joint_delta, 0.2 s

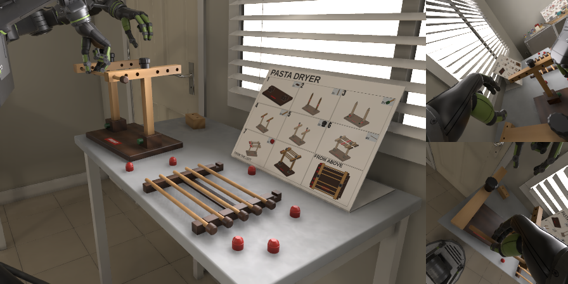R joints 118 1 -93 107 94 -81 86, 323 103 258, -23 -14 -96, 91 31 -26, 6, tips 14 37 126, 21 58 125, 3 58 125, -10 40 66, -22 39 60. L joints 102 70 -86 102 124 -48 -30, 501 222 336, 24 -35 -91, -52 75 -42, 46, tips 15 -16 124, 23 -77 125, 6 -77 125, -10 -40 66, -21 -39 59. Torso joints 470. Base. Camera 257 -1054 401, 35 88 -33, 93 -37 0

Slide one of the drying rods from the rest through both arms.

R501499501499500501501494t500507498i500499500m500496498r500500500l501500500 L500500500500501500499501t500499500i500500500m500501500r500500500l501500499 B500500500
